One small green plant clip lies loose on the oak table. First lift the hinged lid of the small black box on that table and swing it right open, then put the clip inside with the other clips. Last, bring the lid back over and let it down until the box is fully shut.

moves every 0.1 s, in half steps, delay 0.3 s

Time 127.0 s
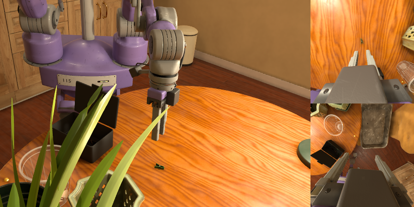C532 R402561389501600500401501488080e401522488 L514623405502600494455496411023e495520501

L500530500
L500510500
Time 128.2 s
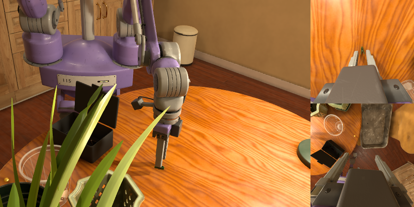C532 R402561389501600500401501488080e401522488 L516643403500600500466500406023e498529490

hold
hold
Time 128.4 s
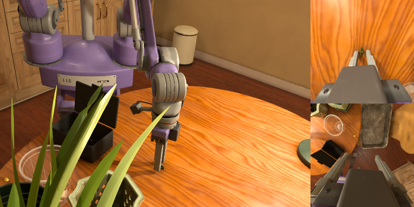C532 R402561389501600500401501488080e401522488 L516646403501600500466500406023e498531488

L500498500502502501497
L500500500502502501509
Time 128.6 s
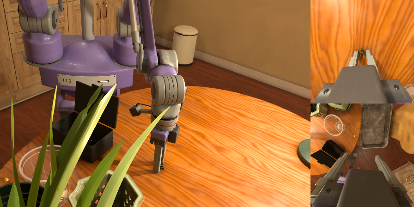C532 R402561389501600500401501488080e401522488 L516648404501600500466500406023e498531488

L501500498500500500497
hold
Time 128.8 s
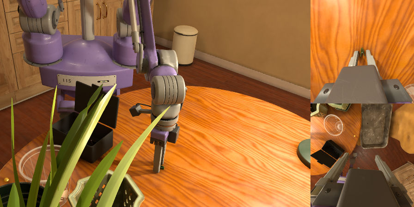C532 R402561389501600500401501488080e401522488 L516647404500600500465500406023e498531488

hold
L500500500500500500497
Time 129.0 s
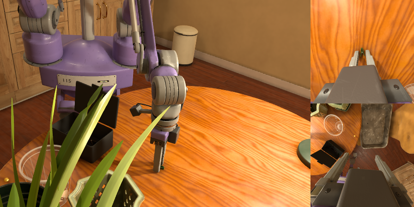C532 R402561389501600500401501488080e401522488 L516648404500600500465500406021e498532488

hold
L500500500500500500497
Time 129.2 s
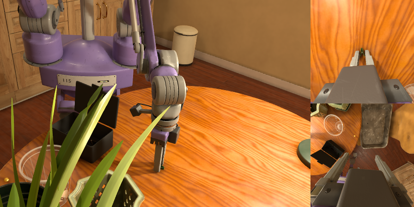C532 R402561389501600500401501488080e401522488 L516647403500600500465500406017e498532488

hold
L500500500500500500497
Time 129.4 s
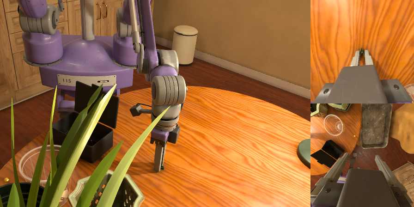C532 R402561389501600500401501488080e401522488 L516647403500600500465500406014e498532488

hold
hold
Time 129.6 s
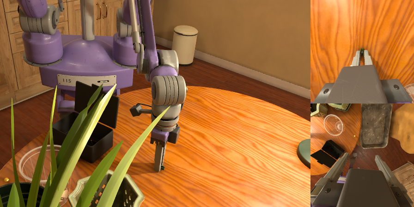C532 R402561389501600500401501488080e401522488 L516647403500600500465500406012e498532488

L500496500
L499482502500502500500
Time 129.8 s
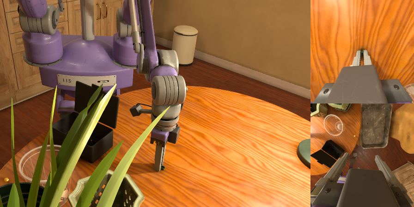C532 R402561389501600500401501488080e401522488 L516647403500600500465500406009e498532488

L496462502500508500496
L490438502501518498497
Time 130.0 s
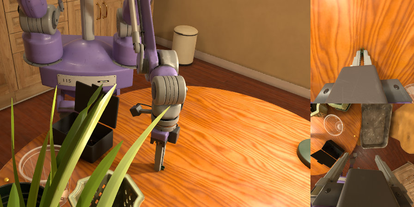C532 R402561389501600500401501488080e401522488 L516647403500600500465500406009e498532488

L481422504503528500500
L469428508502534501500
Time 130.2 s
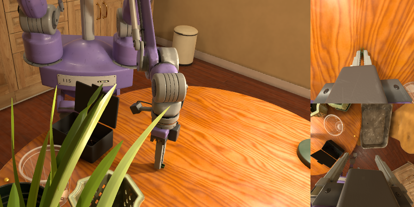C532 R402561389501600500401501488080e401522488 L515645404500600500464500407008e498531488

L460446510502536501500
L451466511503536500500
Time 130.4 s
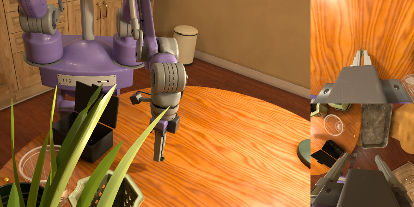C532 R402561389501600500401501488080e401522488 L514637404501600501456501410008e497528491

L447482510503538500500
L444492510502538501500
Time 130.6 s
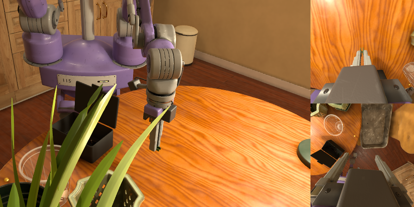C532 R402561389501600500401501488080e401522488 L510629405500600501444501417008e495525495

L444498510502536501500
L445500509503536503500
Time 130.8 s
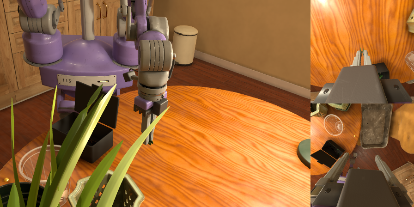C532 R402561389501600500401501488080e401522488 L505626406501600502433502426008e494523497

L447500507504538501500
L447500507503538500500
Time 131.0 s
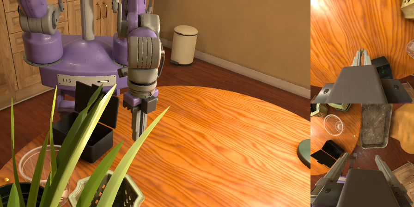C532 R402561389501600500401501488080e401522488 L499626407501600503423502436008e492522499

L445498509502536501500
L446496512502536501500
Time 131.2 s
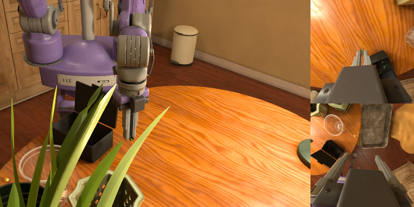C532 R402561389501600500401501488080e401522488 L493626408500600504415502447008e490521499

L446498512502536501500
L445498509502538501500
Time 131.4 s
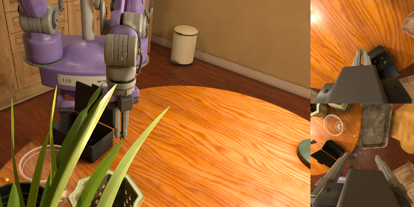C532 R402561389501600500401501488080e401522488 L487626409501600505408503460008e488521500

L445498506503538500500
L445498509504536501500
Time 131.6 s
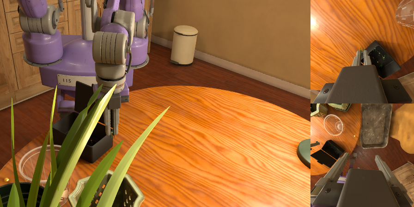C532 R402561389501600500401501488080e401522488 L481625411502600505404503474008e487520500

L444498510503536503500
L445498509502536501500
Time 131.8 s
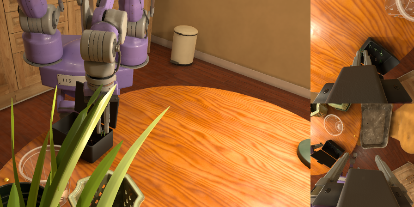C532 R402561389501600500401501488080e401522488 L475625412502600505401503488008e485520501

L449498507502534501500
L462498505502524501500
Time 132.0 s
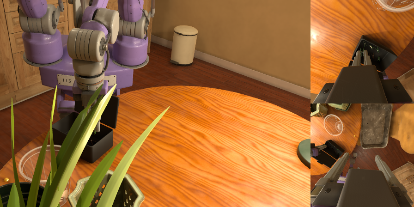C532 R402561389501600500401501488080e401522488 L469625413503600507400503502008e483520501

L476498503500516500500
L489498501500508500500
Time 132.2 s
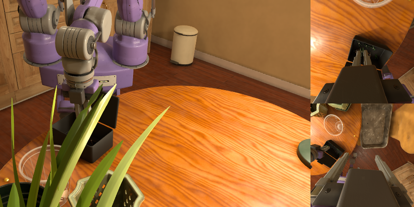C532 R402561389501600500401501488080e401522488 L463625414503600507401502515008e482520501

hold
hold
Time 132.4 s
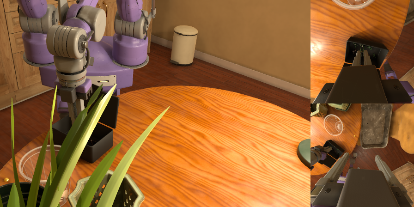C532 R402561389501600500401501488080e401522488 L459624414504600507403502523008e480520501

L500502503
L496502507500494500500
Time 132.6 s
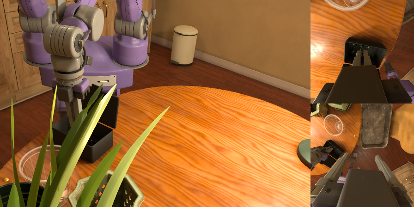C532 R402561389501600500401501488080e401522488 L458624414504600507403502526008e480520501

L490502512500488500500
L479502522498480499500
L471502531497472497500
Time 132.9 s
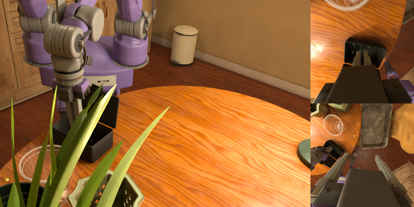C532 R402561389501600500401501488080e401522488 L458624414504600507403502526008e480520501

L473502535496466499500
L476506535497464500500
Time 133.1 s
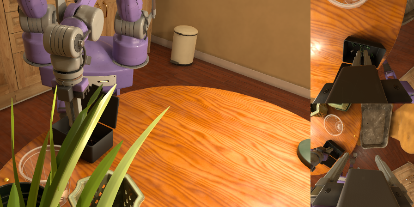C532 R402561389501600500401501488080e401522488 L457625416504600507402502521008e480520501

L476520532497468500500
L480538527498474499500
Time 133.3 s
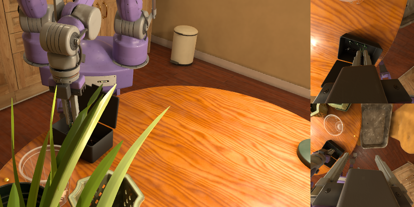C532 R402561389501600500401501488080e401522488 L454625419504600506401503511008e479519504

L489552517500484500500
L498562506
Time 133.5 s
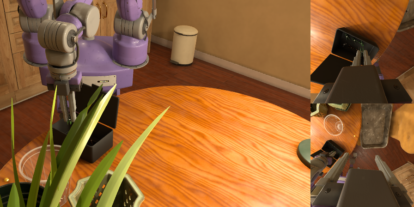C532 R402561389501600500401501488080e401522488 L452625423503600505400503497008e479517506

L502560501
L502552501500500500500
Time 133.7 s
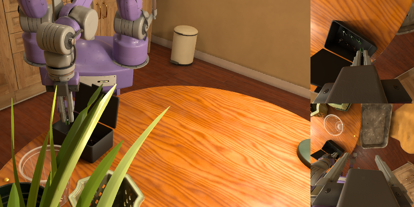C532 R402561389501600500401501488080e401522488 L449629426503600504401504487008e479517506

L502538501
L502526501
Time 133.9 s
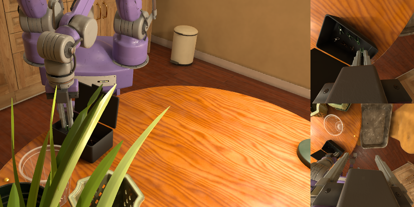C532 R402561389501600500401501488080e401522488 L449636427503600505401503484008e477519503

L500514500
hold
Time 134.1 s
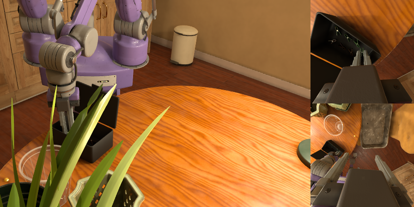C532 R402561389501600500401501488080e401522488 L449642427503600505401503484008e476521500

hold
hold
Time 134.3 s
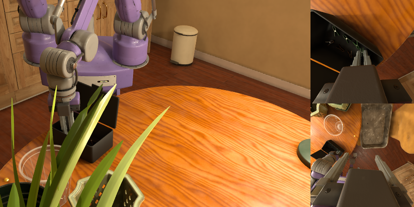C532 R402561389501600500401501488080e401522488 L449645427503600504401503484008e476523498

L500500500500500500508
hold
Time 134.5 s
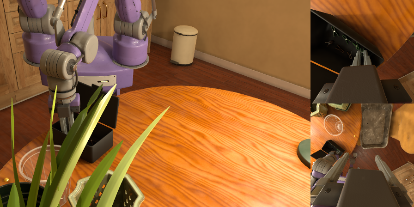C532 R402561389501600500401501488080e401522488 L449646427503600505401503484008e476523498

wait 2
L499492502
L497480500
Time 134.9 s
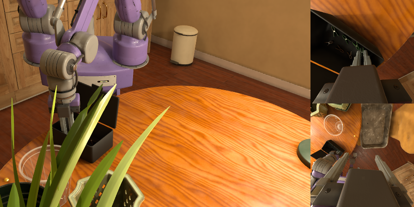C532 R402561389501600500401501488080e401522488 L449646427503600505401503484012e476523498

L498458499
L501434496
